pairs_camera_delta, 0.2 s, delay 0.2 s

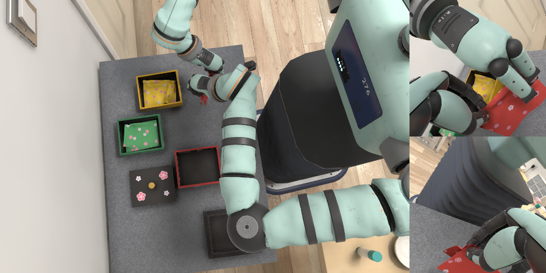R 19 -179 866, 2 20 98, 91 39 -10, 0, tips 13 36 102, 18 46 104, 4 48 104. L -6 -119 847, 1 21 98, 91 39 -10, 0, tips 14 -37 102, 18 -48 104, 4 -46 104. Base. Camera 918, -2 -21 -98

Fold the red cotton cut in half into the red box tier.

R: position x=-3 y=+25 z=-4 rotation rx=-0.3 ry=+1.9 rz=+10.3 thumb thumb_x=+1 thumb_y=+7 thumb_z=-3 index index_x=+0 index_y=-6 index_z=-2 middle middle_x=+0 middle_y=+0 middle_z=+0 | L: position x=-12 y=+21 z=-4 rotation rx=+0.0 ry=+2.1 rz=+9.8 thumb thumb_x=+0 thumb_y=-5 thumb_z=-2 index index_x=+0 index_y=+6 index_z=-2 middle middle_x=+0 middle_y=+0 middle_z=-1 | base forward=+0 left=+0 turn_left=+0.0
